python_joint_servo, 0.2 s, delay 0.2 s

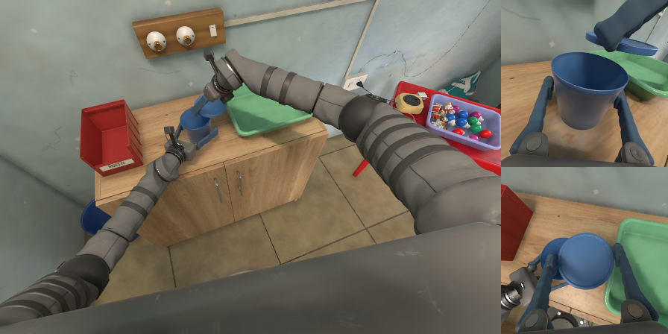R joints 65 16 -72 71 -147 66 4, 727 8 866, 51 33 -80, 54 -84 0, 117. L joints 23 16 -38 69 -122 4 -34, 711 66 763, 85 -48 -21, -49 -87 0, 124. Camera 88 -14 1413, 53 -11 -84, -20 -98 0
right.servo_j([1.131, 0.282, -1.263, 1.246, -2.571, 1.155, 0.074])
right.gripper.move(0.117)
left.servo_j([0.406, 0.273, -0.656, 1.210, -2.132, 0.069, -0.592])
left.gripper.move(0.124)

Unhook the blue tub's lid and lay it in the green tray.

right.servo_j([1.102, 0.415, -1.218, 1.218, -2.559, 1.113, 0.100])
right.gripper.move(0.100)
left.servo_j([0.290, 0.281, -0.536, 1.351, -2.232, 0.162, -0.617])
